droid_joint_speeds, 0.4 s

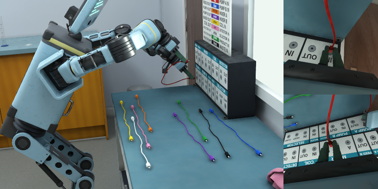R joints 148 36 -101 97 -104 73 -116, 647 -178 1066, 65 -1 -76, 0 100 -1, 13. L joints 134 3 -112 63 -106 58 -111, 730 9 920, 64 0 -77, 1 100 1, 13. Torso joints 343. Base. Camera 207 -2057 1540, 11 94 -32, 99 -14 -6

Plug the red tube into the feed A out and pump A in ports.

[-0.01, 0.00, 0.00, -0.01, 0.00, 0.00, -0.01, 1.00, -0.08, -0.09, 0.03, -0.29, 0.07, -0.04, -0.21, 1.00, 0.000, 0.000, 0.000, 0.000]
